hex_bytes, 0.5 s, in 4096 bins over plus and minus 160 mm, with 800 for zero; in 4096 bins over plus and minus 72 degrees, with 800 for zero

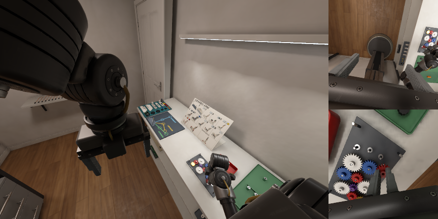R 279 742 310, 0 100 0, -25 0 -97, 13. L -102 263 157, 0 100 0, 92 0 39, 110. Base. Head -23 34. Camera 800, 0 57 82, 100 0 0

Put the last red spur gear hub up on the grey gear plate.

8097EE8767FF80080EFFF800800800800800800000800800800800800
